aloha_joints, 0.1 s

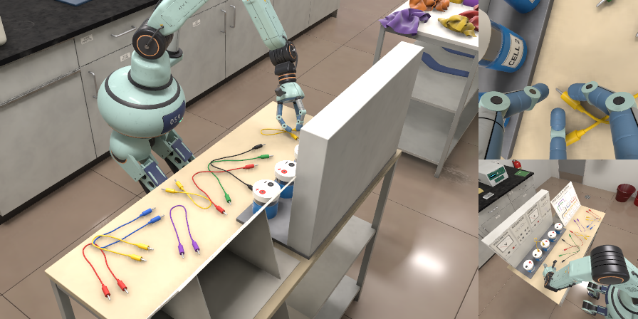R joints -18 28 113 -82 39 -64, 516 25 47, 46 -46 -76, -72 30 -62, 26, tips 0 -21 147, 18 11 146, -18 10 147. Torso joints 205. Base. Camera 1004 -1303 984, -37 70 -61, 88 48 2
[-0.315, 0.487, 1.976, -1.423, 0.678, -1.110, 0.18, 0.000, -0.021, 0.147, 0.018, 0.011, 0.146, -0.018, 0.010, 0.147, 0.205, 0.000, 0.000, 0.000]

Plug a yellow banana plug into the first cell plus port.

[-0.310, 0.468, 2.051, -1.641, 0.653, -0.932, 0.18, 0.000, -0.021, 0.147, 0.018, 0.011, 0.147, -0.018, 0.011, 0.147, 0.205, 0.000, 0.000, 0.000]
